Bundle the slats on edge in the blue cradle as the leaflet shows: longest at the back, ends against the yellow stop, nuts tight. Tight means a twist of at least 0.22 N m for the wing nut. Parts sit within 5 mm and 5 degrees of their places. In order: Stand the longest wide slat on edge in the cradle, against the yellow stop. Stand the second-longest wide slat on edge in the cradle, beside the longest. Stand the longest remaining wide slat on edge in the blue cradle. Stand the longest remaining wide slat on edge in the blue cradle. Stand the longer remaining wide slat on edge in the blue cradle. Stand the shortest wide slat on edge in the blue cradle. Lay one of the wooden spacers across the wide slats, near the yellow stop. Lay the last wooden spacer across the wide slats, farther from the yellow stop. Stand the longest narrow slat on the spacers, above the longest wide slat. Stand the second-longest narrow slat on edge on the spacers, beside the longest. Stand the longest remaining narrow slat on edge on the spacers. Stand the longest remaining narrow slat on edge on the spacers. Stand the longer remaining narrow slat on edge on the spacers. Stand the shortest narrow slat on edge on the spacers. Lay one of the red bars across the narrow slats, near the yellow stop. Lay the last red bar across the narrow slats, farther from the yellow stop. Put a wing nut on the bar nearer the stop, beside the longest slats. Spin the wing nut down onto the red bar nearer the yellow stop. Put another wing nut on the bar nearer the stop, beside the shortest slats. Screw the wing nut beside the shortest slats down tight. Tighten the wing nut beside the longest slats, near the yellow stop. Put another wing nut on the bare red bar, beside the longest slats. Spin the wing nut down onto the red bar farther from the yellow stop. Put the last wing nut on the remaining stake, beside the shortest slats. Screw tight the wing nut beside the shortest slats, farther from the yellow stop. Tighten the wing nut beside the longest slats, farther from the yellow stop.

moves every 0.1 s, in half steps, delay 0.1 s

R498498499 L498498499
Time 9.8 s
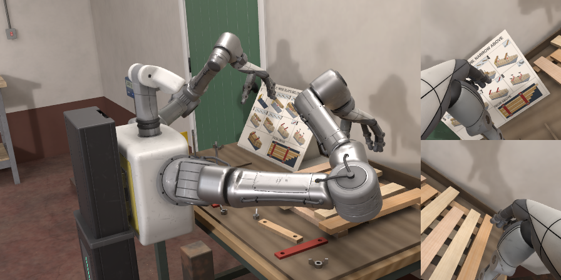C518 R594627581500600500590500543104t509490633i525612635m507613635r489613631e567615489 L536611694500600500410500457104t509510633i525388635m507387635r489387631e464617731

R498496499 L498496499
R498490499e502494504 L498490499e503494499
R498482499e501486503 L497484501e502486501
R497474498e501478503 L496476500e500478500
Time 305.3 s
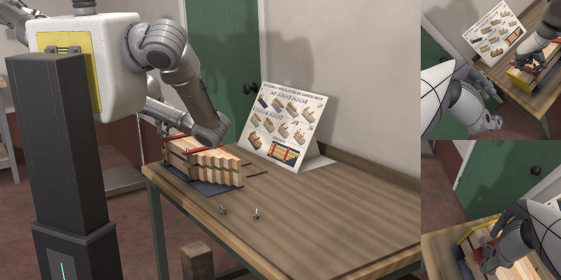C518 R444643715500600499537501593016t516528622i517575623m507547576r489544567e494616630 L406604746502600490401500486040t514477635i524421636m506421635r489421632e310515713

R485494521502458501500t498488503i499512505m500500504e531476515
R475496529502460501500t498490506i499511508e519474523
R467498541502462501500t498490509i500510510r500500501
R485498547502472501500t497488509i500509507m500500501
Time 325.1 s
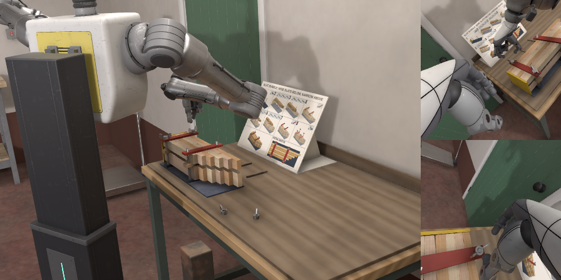C518 R472634726500600500520500598024t515522622i517579623m507547580r489543572e523596632 L406604746502599490401500486040t514477635i524421636m506421635r489421632e310515713

R500478496
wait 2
R501498498
hold
B496493500
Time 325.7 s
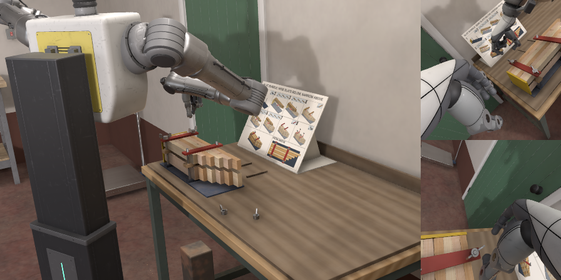C518 R472631726501600500520500598024t515522622i517579623m507547580r489543572e523594633 L406604746502599490401500486040t514477635i524421636m506421635r489421632e310515713

B489480500
B481466501
B475456501
B472450500
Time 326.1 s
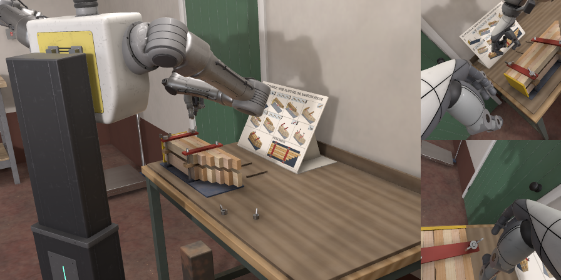C518 R476631717501600499519500598024t515522622i517579623m507547580r489543572e530595620 L410604737502599490401500486040t514477635i524421636m506421635r489421632e316515700

B473450500
B476456500
B481467500
B489481500
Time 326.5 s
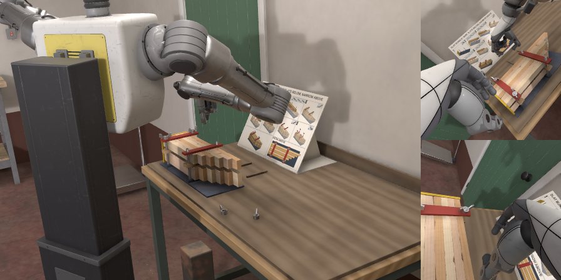C518 R488631696500600500519500598024t515522622i517579623m507547580r489543572e539595603 L422603715501600491401500486040t514477635i524421636m506421635r489421632e326515682

hold
hold
hold
hold
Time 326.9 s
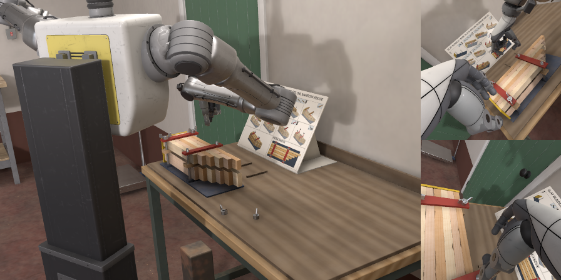C518 R489631694500600500519500598024t515522622i517579623m507547580r489543572e540594601 L423604714502599490401500486040t514477635i524421636m506421635r489421632e327515680

hold
R504496490
hold
hold
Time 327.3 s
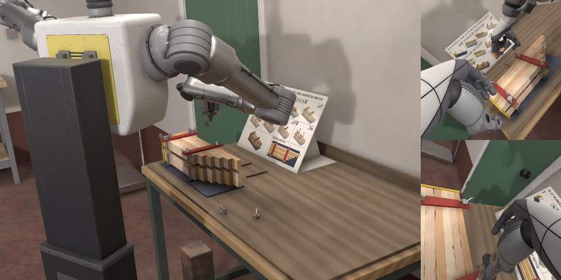C518 R489631693500600500519500598024t515522622i517579623m507547580r489543572e540595601 L423603713502600490401500486040t514477635i524421636m506421635r489421632e327515680

hold
hold
R509502478500508500500t500502500i500499500
R520508453500516500500t501505500i501495500
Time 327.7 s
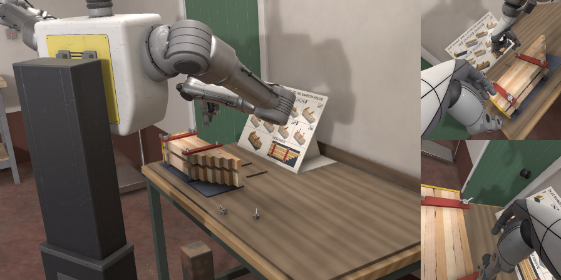C518 R489631694501600500520500598024t515522622i517579623m507547580r489543572e540595600 L423604714502599490401500486040t514477635i524421636m506421635r489421632e327515680

R530516425500526500500
R539520404500536500500i500497499r500500499
R546526388500544500500t501510498i502490497m500500497r500500497e515546422
R551528381500548500500t500502500i500498500m500501500r500500499e512544416
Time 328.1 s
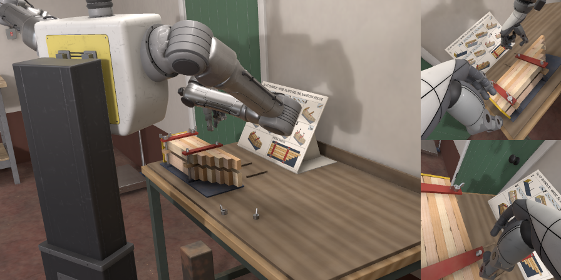C518 R495635678500600500540500592017t516527622i517574623m507547580r489543571e544604586 L423604713502599490401500486040t514477635i524421636m506421635r489421632e327515680

R550528378498548499500t500508498i501492498m500500498r500500498e507544413
R550528378498548499500t499496501i499505502m500500502r500500502e501542411
R549530380498548499500e498538409
R550530378498550499500e495534405
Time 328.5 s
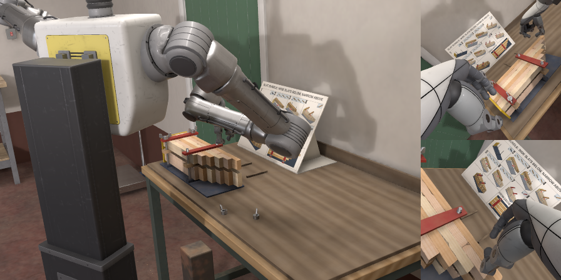C518 R506641653499600501568499573011t517532621i518570623m507547579r489543570e545613566 L423604713502599490401500486040t514477635i524421636m506421635r489421632e327515680

R551528376498550499500e492530403
R549528380497548498500e490524402
R541532389497542498500e472530400
R533534401498538499500e422556390
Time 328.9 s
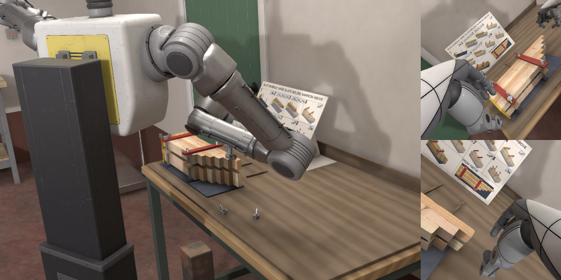C518 R516646629500600501589500546016t516528622i518574624m507547580r489544572e542619544 L423604713502599490401500486040t514477635i524421636m506421635r489421632e327515680

R527540399498538499500e408558386
R519552389498540499500
R514560386499540497500
R508564392499538497500
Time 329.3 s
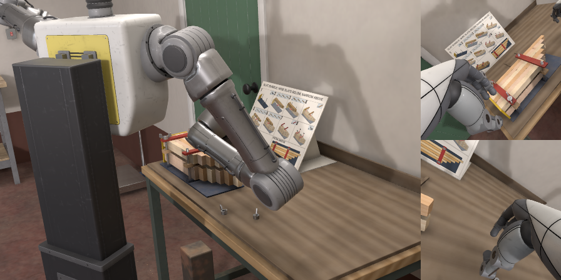C518 R521656608499600501598501520016t516528622i518574624m507547580r489544572e527626520 L422604713502599490401500486040t514477635i524421636m506421635r489421632e327515680

R504558411498532499500e461494422
R502542436498522499500e475494449
R501524461498514499500e486496470
R500510481
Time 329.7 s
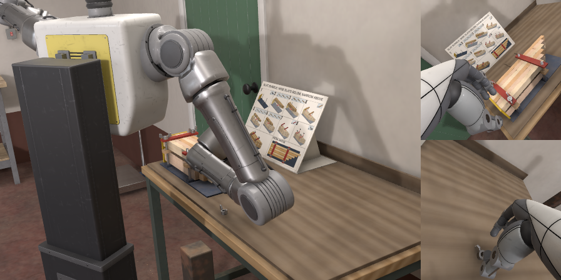C518 R522666591500600501600500500016t516528622i518574624m507547580r489544572e521625507 L423604713502600490401500486040t514477635i524421636m506421635r489421632e327515681

hold
hold
hold
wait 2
R501500498
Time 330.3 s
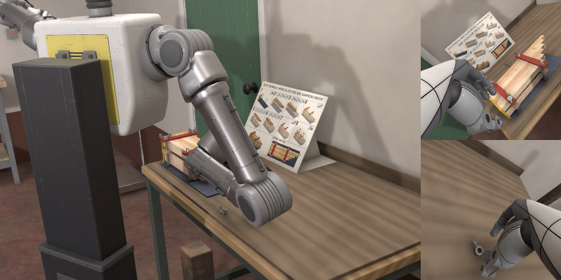C518 R522667590500600500600500498016t516528622i518574624m507547580r489544572e521625507 L423604713502600490401500486040t514477635i524421636m506421635r489421632e327515681

hold
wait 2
R500514496500510500500
R498528496500520500500
R498538496500524500500
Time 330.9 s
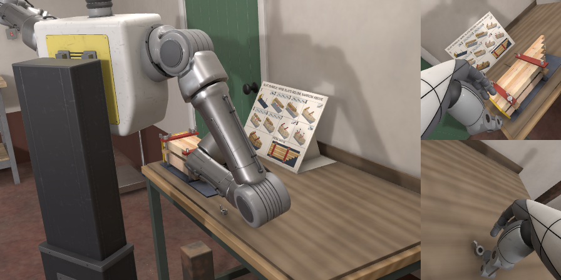C518 R522670590500600500600500491016t516528622i518574624m507547580r489544572e518626508 L423604713502600490401500486040t514477635i524421636m506421635r489421632e327515681

R498540496500524500500
R499538497500516500500
R499530497e495504504
R501516498
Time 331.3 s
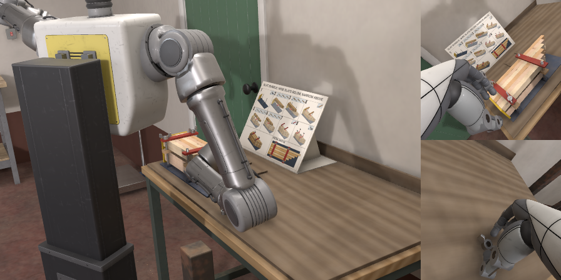C518 R521678590500600500598500480016t516528622i518574624m507547580r489544572e513629509 L423604713502599490401500486040t514477635i524421636m506421635r489421632e327515681

hold
R501500498
hold
Rt500502500i500498500
R499502497t501505500i500495500
hold
Rt501505500i501495500
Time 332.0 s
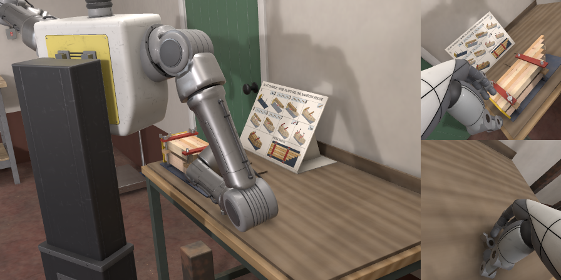C518 R521678590500600500598500480012t516531622i518571623m507547580r489544572e513629509 L423604713502600490401500486040t514477635i524421636m506421635r489421632e327515681

Rt501505500i501495500
Rt501505500
Rt500502500i500496500
Rt500502499i500498499m500500499r500500499
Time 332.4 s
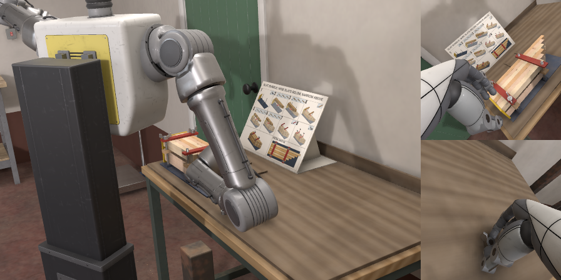C518 R521678590500600500598500480006t517535623i519568624m507547580r489544572e513629509 L423604713502600490401500486040t514477635i524421636m506421635r489421632e327515681

Rt500504498i500496498m500500497r500500497
R501498498m500500496
R501490498t500505499i500495499r500500497
R500468500t500505499i501496499m500500497r500500497
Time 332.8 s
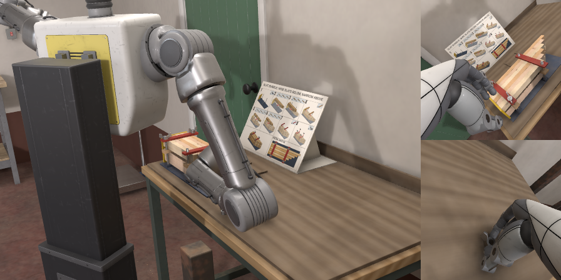C518 R521678590500600500598500480005t517536622i518567623m507547577r489544569e513629509 L423604713502599490401500486040t514477635i524421636m506421635r489421632e327515681

R500446507500498500500t500504499m500500497r500500497e476510509
R500426531500490500500t500503499i501497499m500500497r500500497e453524527
R498414556500482500500t500503499i500496498m500500497r500501497e424538554
R499404574500476500500t500504499m500500497e408544584
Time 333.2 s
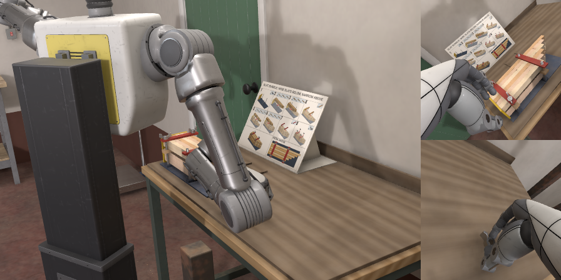C518 R521666594500600500599500485005t517536622i519567624m507547574r489544565e504633515 L423604713502600490401500486040t514477635i524421636m506421635r489421632e327515681

R498402586501472498500t500505499i501495498m500501497r500501498e407538607
R494408593501468498500t500505499r500501498e427526622
R487418600501466498500t500504499e444514628
R479434609501462498500t500504499r500501499e469504622
